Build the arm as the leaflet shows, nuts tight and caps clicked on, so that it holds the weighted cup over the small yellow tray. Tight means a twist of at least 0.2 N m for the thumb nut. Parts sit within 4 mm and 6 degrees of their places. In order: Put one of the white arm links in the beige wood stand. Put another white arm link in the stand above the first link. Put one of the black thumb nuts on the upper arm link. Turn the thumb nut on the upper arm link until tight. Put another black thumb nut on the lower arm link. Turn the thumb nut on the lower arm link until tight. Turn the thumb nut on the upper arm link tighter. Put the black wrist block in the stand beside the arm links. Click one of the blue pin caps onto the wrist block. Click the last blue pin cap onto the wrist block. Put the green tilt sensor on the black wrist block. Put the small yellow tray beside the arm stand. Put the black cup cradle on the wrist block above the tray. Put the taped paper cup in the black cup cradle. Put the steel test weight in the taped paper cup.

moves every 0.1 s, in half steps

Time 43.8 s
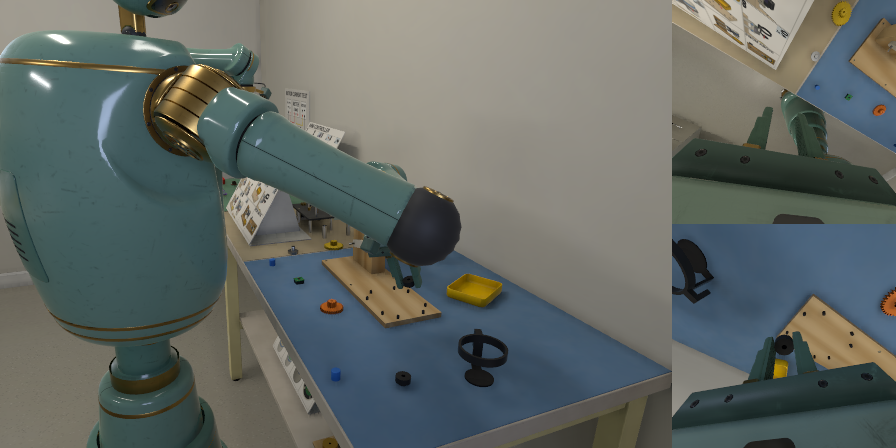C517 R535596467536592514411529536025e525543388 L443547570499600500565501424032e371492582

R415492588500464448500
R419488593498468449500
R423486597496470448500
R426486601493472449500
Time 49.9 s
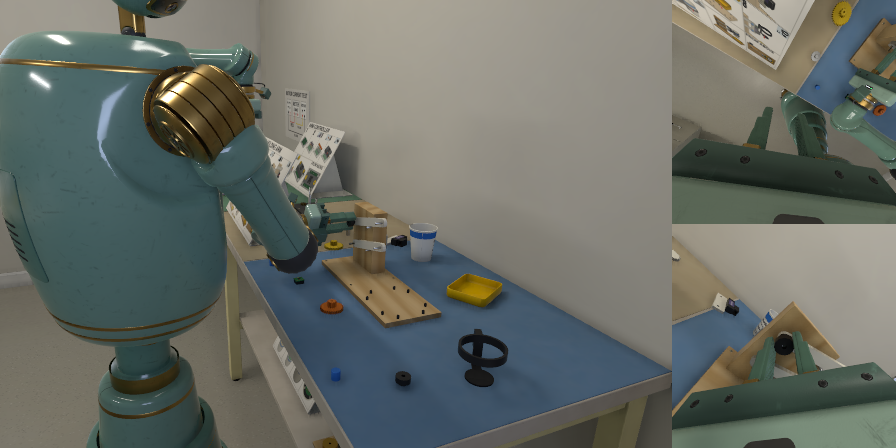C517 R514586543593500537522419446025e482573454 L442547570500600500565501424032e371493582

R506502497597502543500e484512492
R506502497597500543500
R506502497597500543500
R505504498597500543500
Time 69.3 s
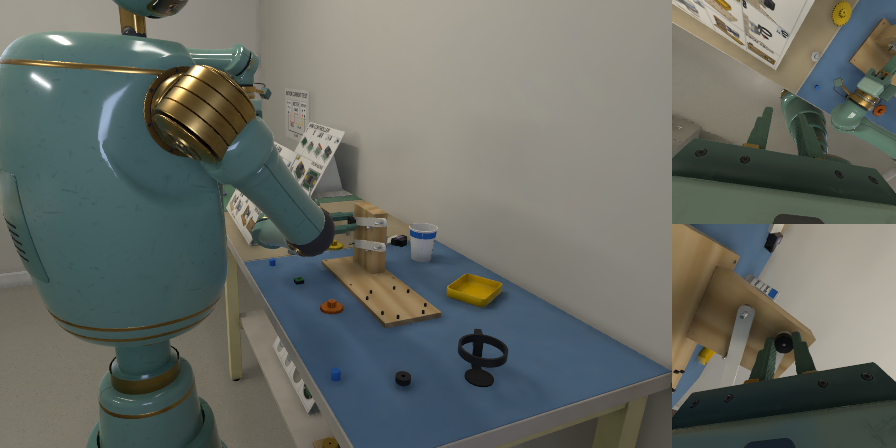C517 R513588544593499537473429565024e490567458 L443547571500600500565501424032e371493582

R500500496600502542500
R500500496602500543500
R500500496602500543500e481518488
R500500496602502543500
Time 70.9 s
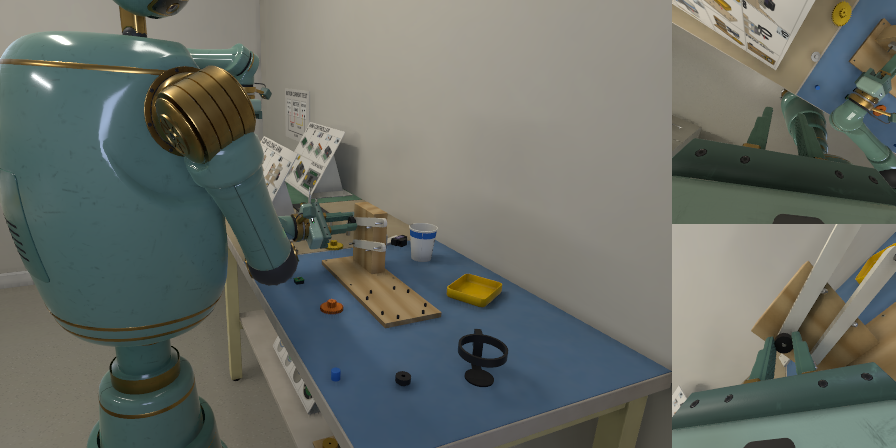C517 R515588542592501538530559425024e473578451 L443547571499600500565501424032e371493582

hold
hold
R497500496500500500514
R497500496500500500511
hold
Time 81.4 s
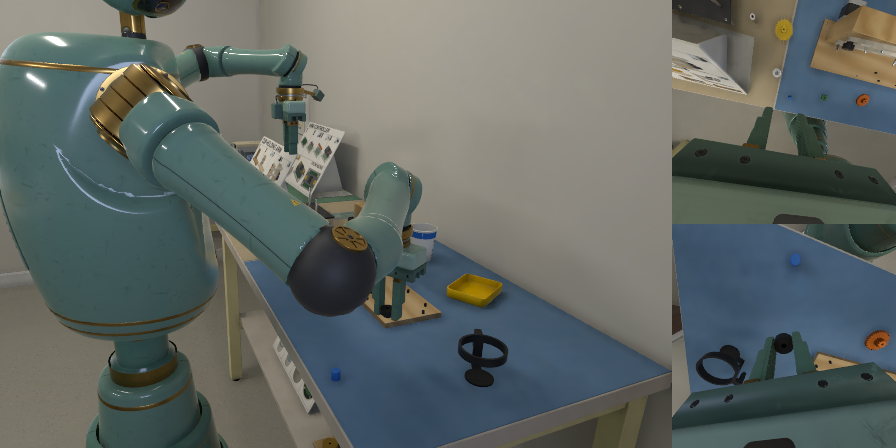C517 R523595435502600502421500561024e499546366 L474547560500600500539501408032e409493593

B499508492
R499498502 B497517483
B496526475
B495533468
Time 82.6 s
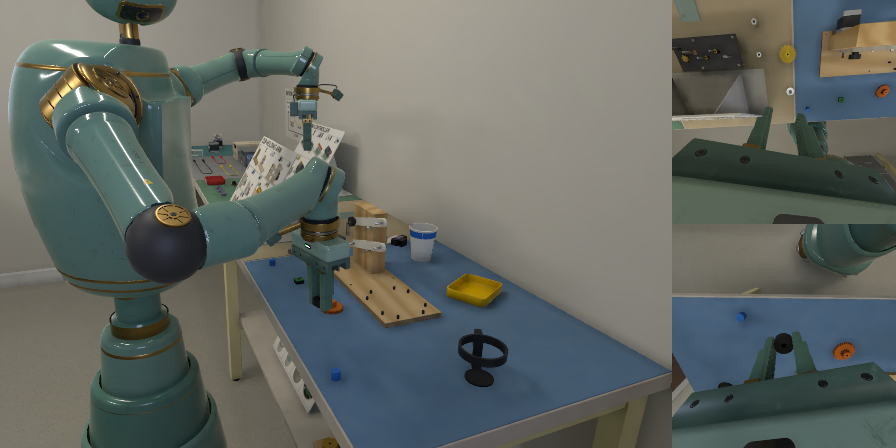C517 R493595444503600501443501582024e451546384 L485547578500600501509501400032e432493627

B496523478
B497513487
hold
hold
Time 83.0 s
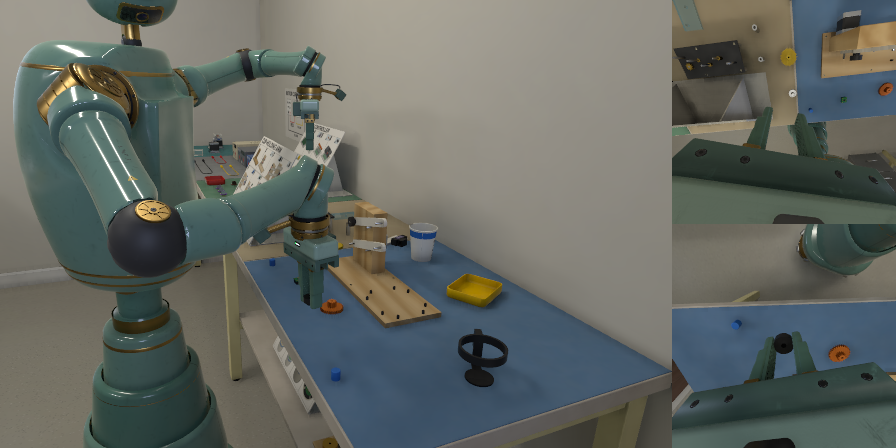C517 R490595445503600501446501584024e444546388 L486547580500600501506501400032e436493632

hold
hold
hold
hold
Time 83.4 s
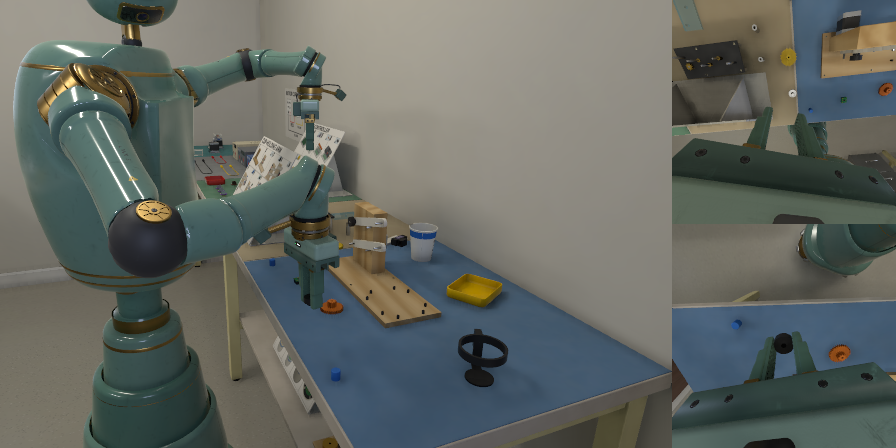C517 R490595445503600501446501584024e444546388 L486547580500600501506501400032e436493632

hold
hold
hold
R499498524501498498500
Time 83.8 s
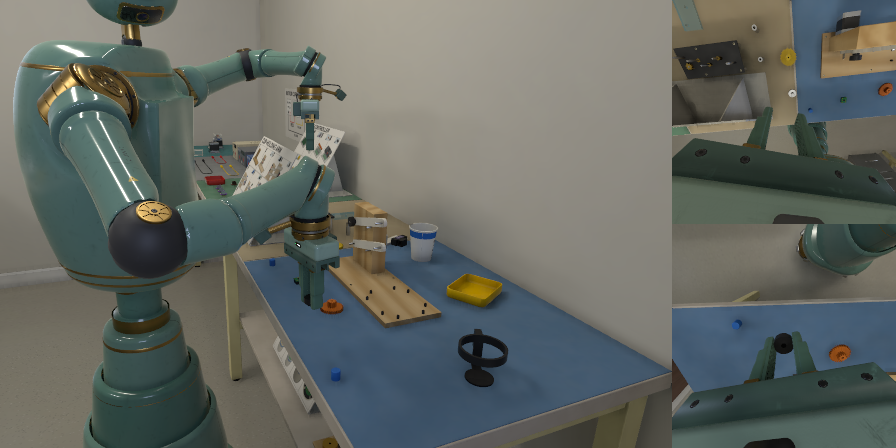C517 R490595446503600501446501584024e444546388 L486547580500600501506501400032e435493632

R499498554502496496500
R498498585503494490500
R499496608504490484500
R503494619507486479500
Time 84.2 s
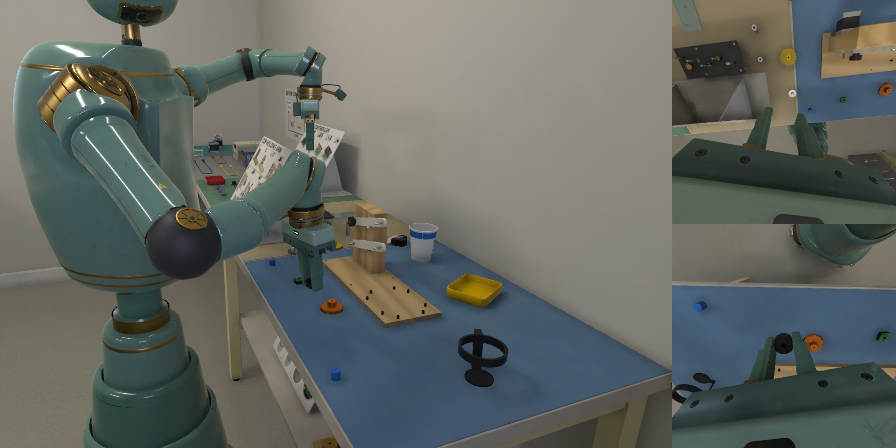C517 R490595466512599504441504581024e451551398 L486547580500600501506501400032e436493632

R504496620509482475500e529542574
R505496623510480469500e519546580
R506494625509478462500e512546583
R510494627506472454500e503546583
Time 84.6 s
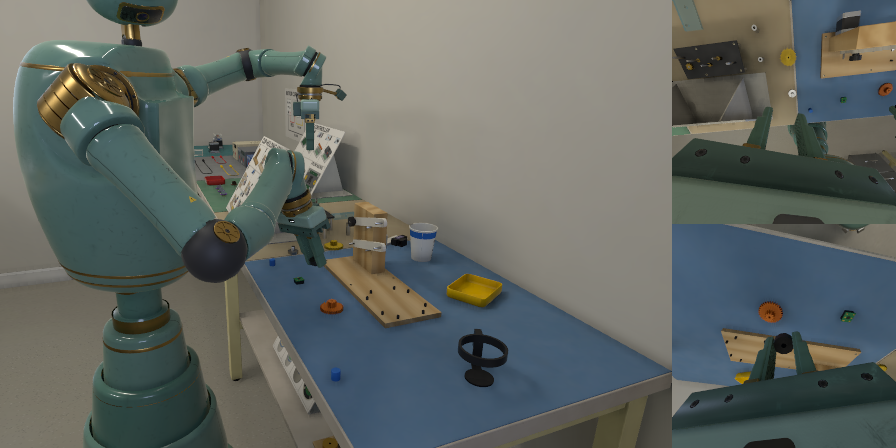C517 R491594492534593513431515571024e457560415 L486547580500600501506501400032e436492632

R511496628506468446500e497540578
R515492621504466437500
R518488611502466428500
R520486599496468426500
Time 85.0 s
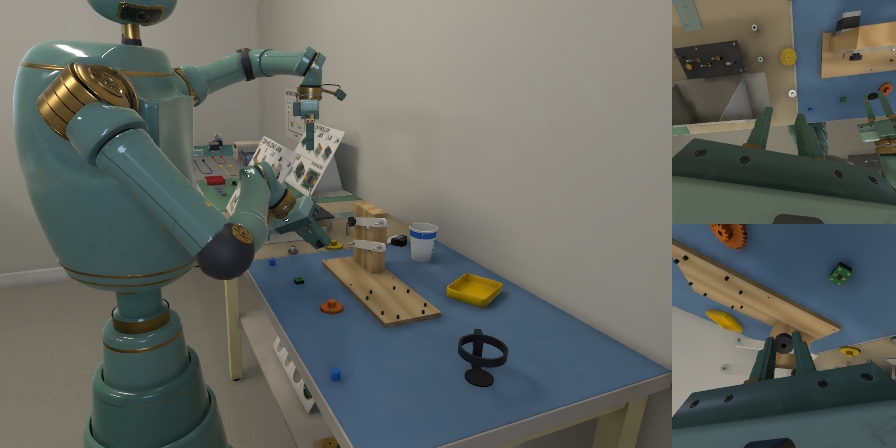C517 R495594518569568527431549553024e457566431 L486547580500600501506501400032e436492632

R521486588493470424500
R520490581491474423500
R518496573488480424500
R519508558486486425500
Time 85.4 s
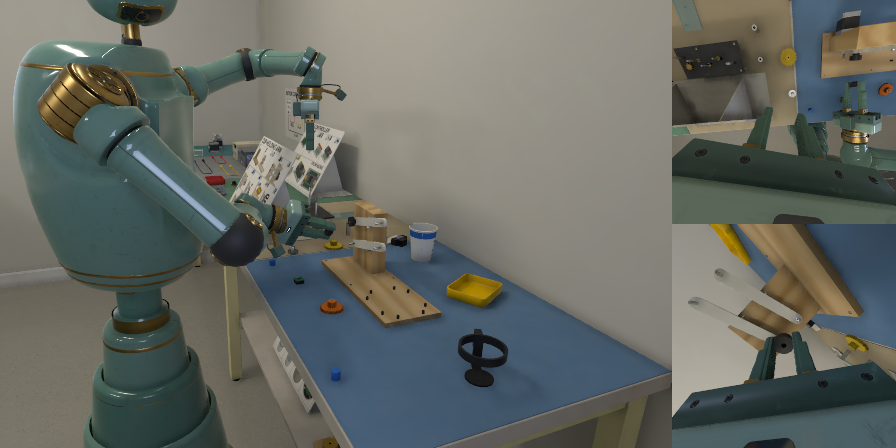C517 R500593535590524536463584538024e459566443 L486547580500600501506501400032e436492632

R520520543486492432500
R524536527490494454500
R528550515493498478500
R528544508
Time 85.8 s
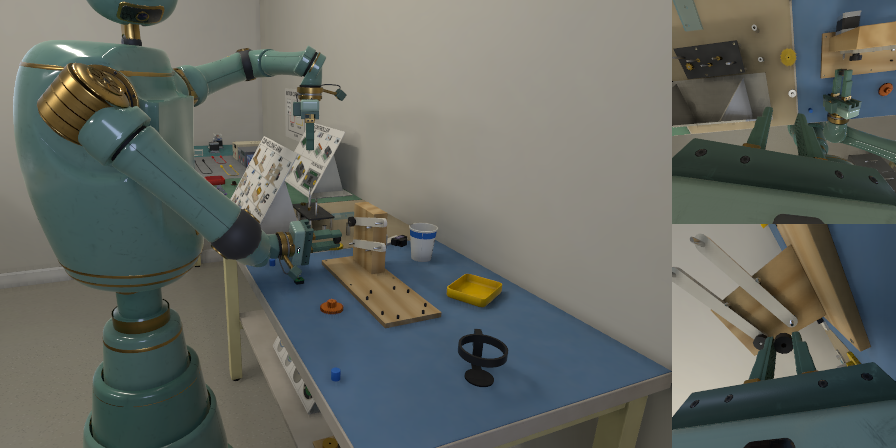C517 R506601541593499538488594532024e457567456 L486547580500600501506501400032e436492632

R520530504
R513516500
hold
R502500496
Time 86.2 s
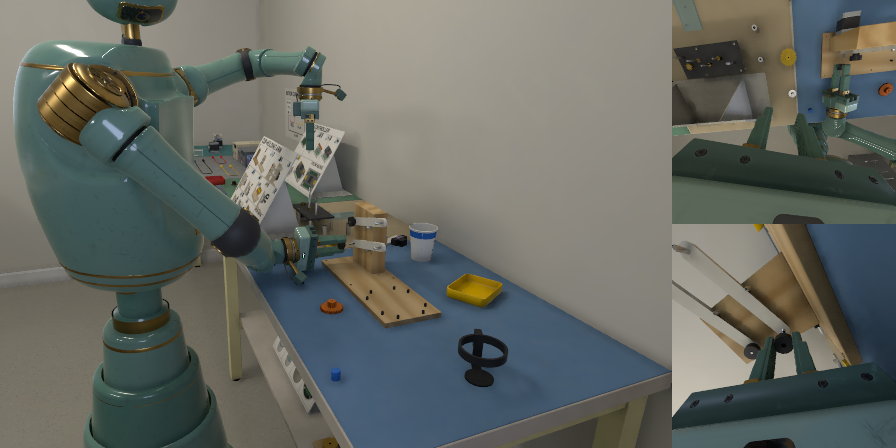C517 R508604541593500538487594532024e456567458 L486547580500600501506501400032e436492632

R502500496
hold
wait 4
R499500497
hold
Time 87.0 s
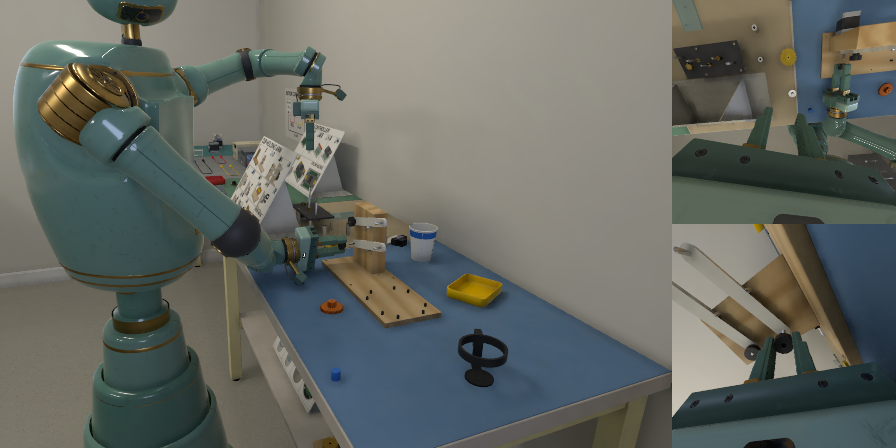C517 R509604541593500538487594532024e456567458 L486547580500600501506501400032e435492632

hold
hold
R505498503500498500500
R511498506
R512500507
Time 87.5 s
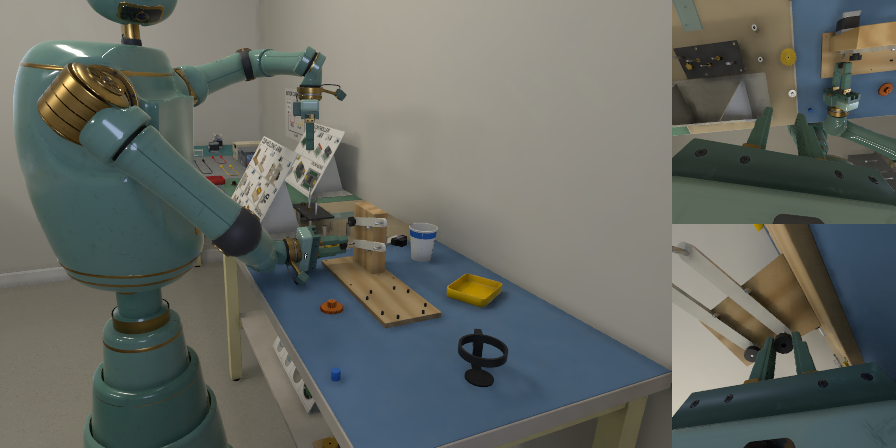C517 R510604541592500539487594532024e456567459 L486547580500600501506501400032e435492632

R512500504
R512500504
R512500504
hold
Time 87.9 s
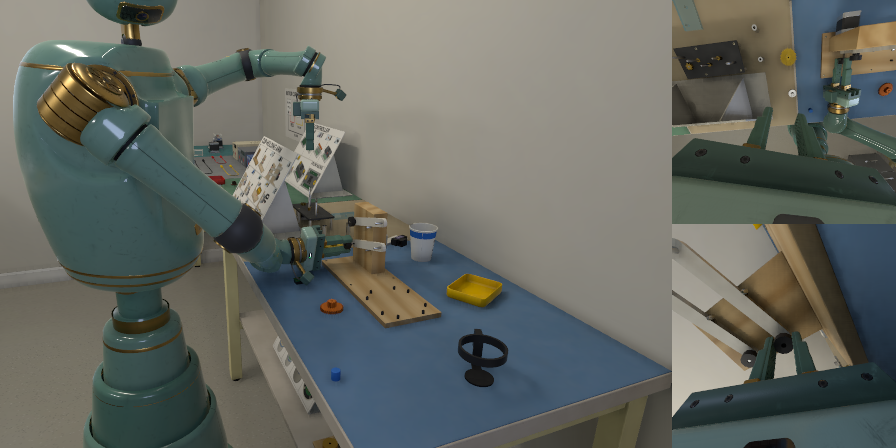C517 R513604543592500539487594532024e457566460 L486547580500600501506501400032e435492632

R502498501
hold
hold
R505500503
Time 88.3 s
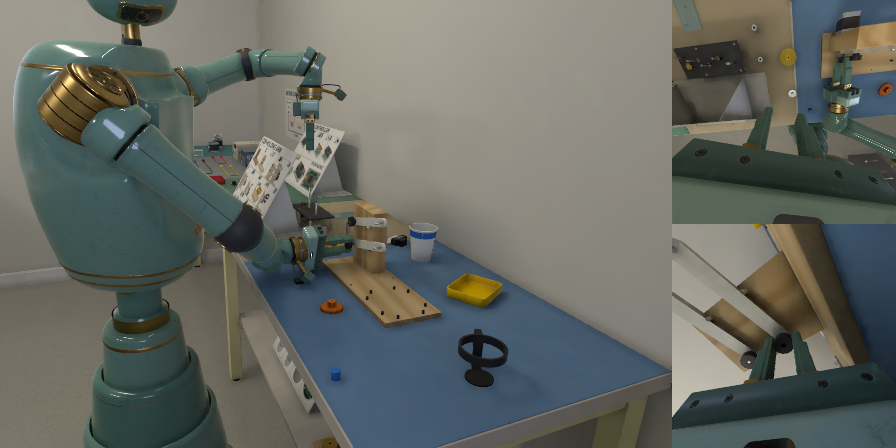C517 R513604543592500539487594532024e457566461 L486547580500600501506501400032e435492632

R512500504
hold
R506500501
hold
hold
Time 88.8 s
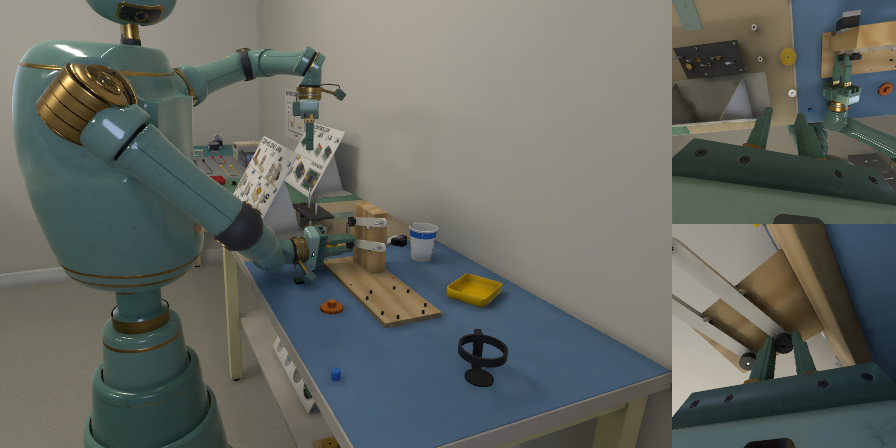C517 R514604543592499539487594532024e457565462 L486547579500600501506501400032e435492632

R504500500543500518500e498504499 L508500489500514500500
R504500500583500535500 L518500475500526500500
R504500500598500541500 L528506460500532500500
R504500502600500542500 L534512448500534500500
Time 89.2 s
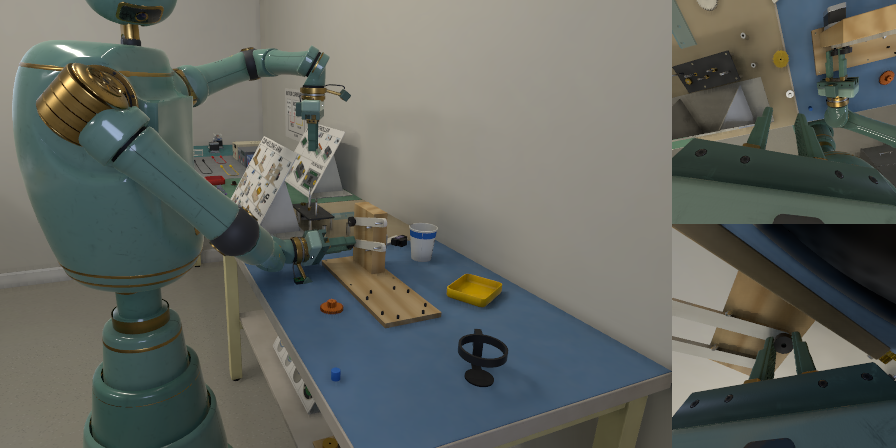C517 R514604544592498538471563572024e454568460 L489547574500600501490501401032e441492628

R504500502602500543500 L541516440500534500500
R504500502602500543500e482516495 L545518436500534500500
R504500502600500542500 L547520432498534499500
R504500502600500542500 L550520431498534499500
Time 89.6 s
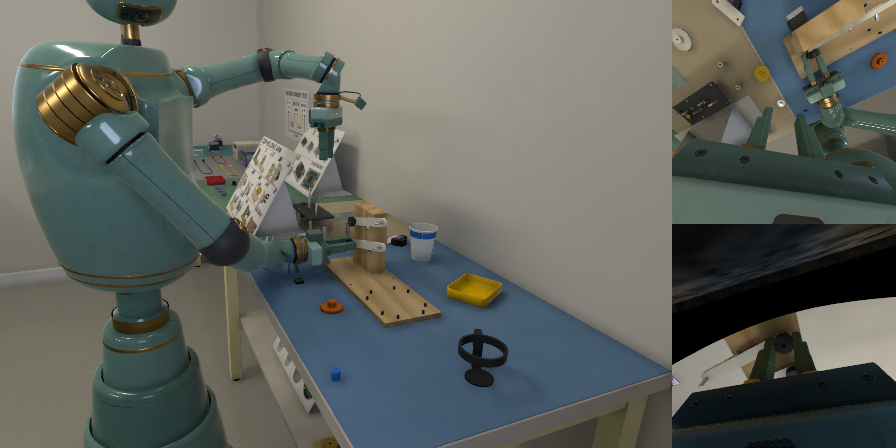C517 R513603544593498537463486592024e450572459 L499551560499600501464501407032e454493617

R504500502600498542500 L552522428499536497500
R503500504600498542500 L554522424499536497500
R503500504600500542500e485510503 L554522424500534500500
R503500504595500539514 L554522424498534499500
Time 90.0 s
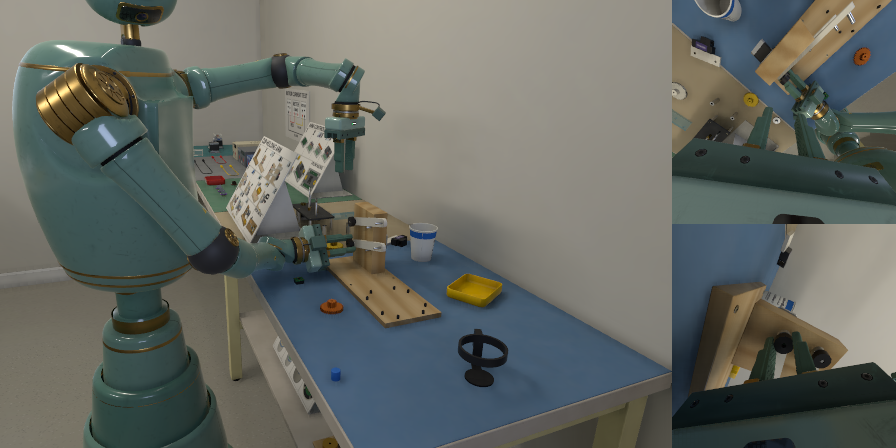C517 R514602544593499536478418553024e445576459 L510556543499600501441500419032e467497601

R501500503559500525511 L552520428499534497500
R497500501513500505500 L548518430499534497500
R495500497461500484500 L545518433499534497500
R496500498419500469500 L542522438499534497500
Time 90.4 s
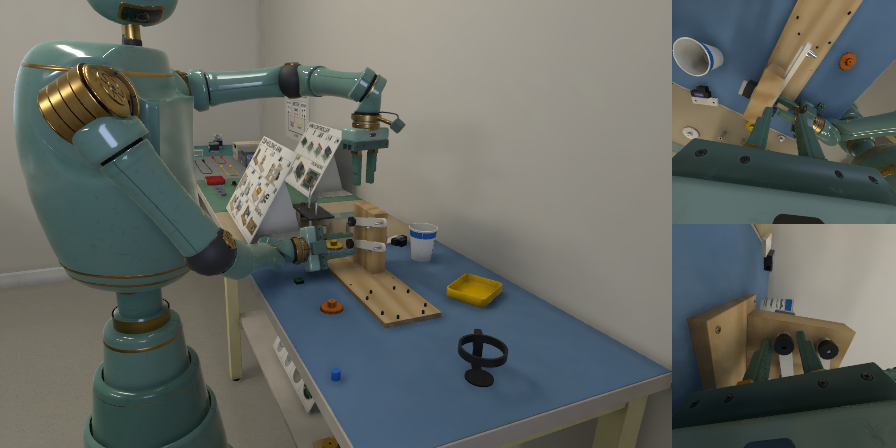C517 R513602544593499536483411542035e444577459 L521560528499600501422500437032e474503584

R500498500401500461500 L539532444499534497500
R500498500397500459500e528482499 L533540454499534497500
R498500499399500460500 L520540470499526497500
R500498500399500460500 L510532485501516498500
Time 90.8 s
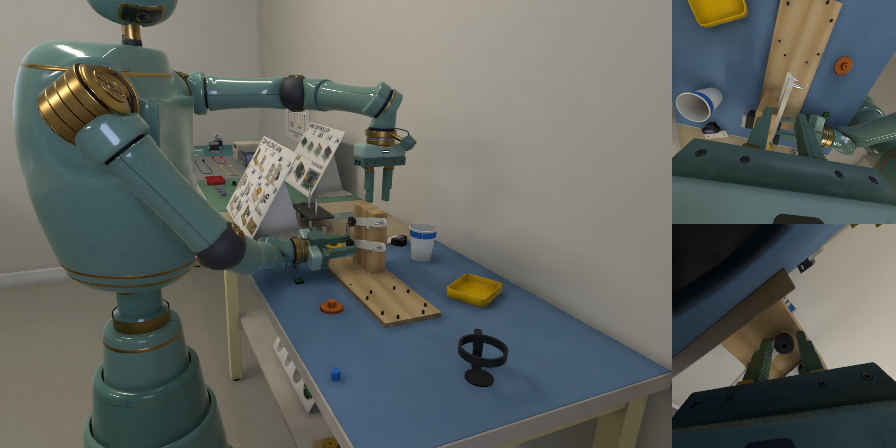C517 R513603544593499537464472589035e449573458 L527568518500600500409500458032e477511571

R499498502399500460500 L505518496
R499498502400500458500 L502508501499502497500
R499498502400500458500e525476509
R500498500397500459500
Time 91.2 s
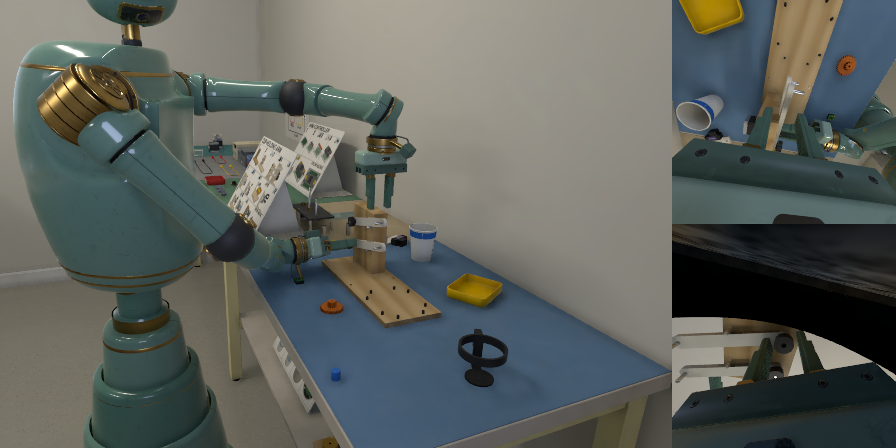C517 R513604544592498538468552579035e454569460 L528571517501600500408501461032e477513570

R501500498397500459500 L500498500500500500500
R498500499399500460500
R497498501399500460500
R499498502414500466485
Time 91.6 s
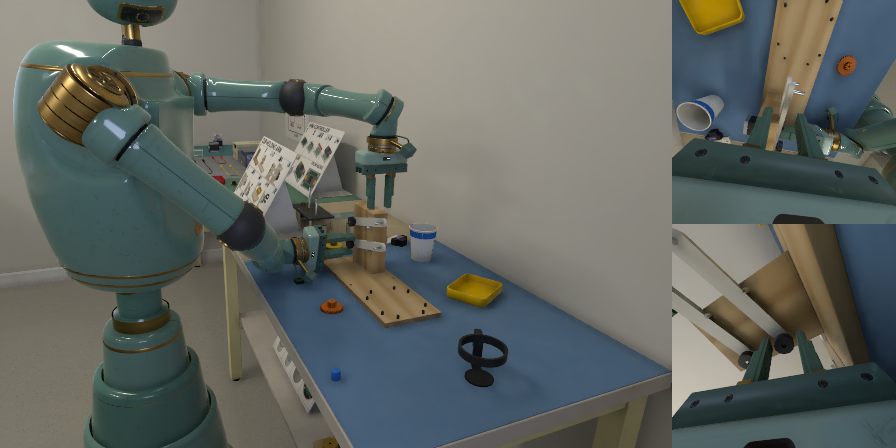C517 R514604543592499539493598517035e458564462 L528571517501600500408501461032e477513569

R500500500485500494500
R500498500561500526500e491510495
R500498500595500539500
R499498502603500541500
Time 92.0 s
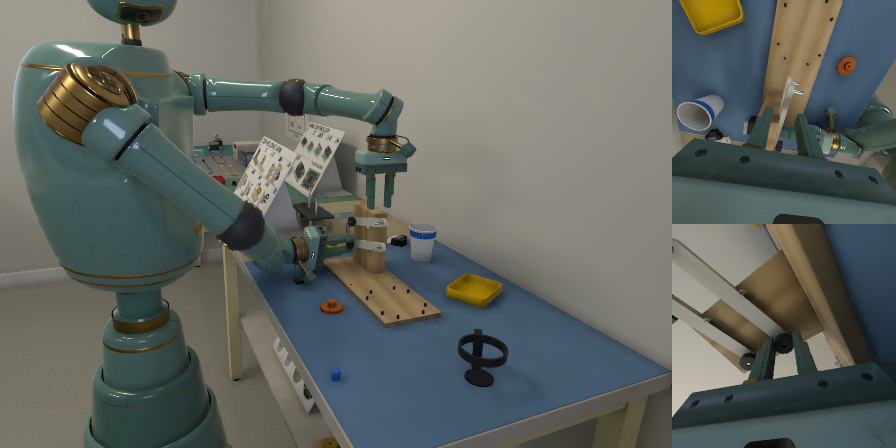C517 R514604543592499539484590540025e457566461 L528571517501600500408501461032e477513569

R499498502603500541490
R498498499600500542500
R498498499600500542500e483518493
R498498499600500542500
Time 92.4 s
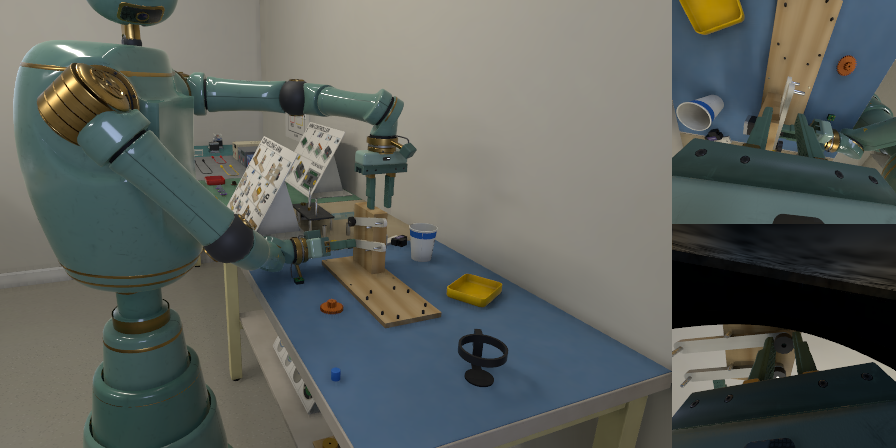C517 R513604544593498538464528589025e452571459 L528571517500600500408501461032e477513569

R497498501600500542500
R497498501601500540500
R497498501601500540500
R497500501600500542500e483514498
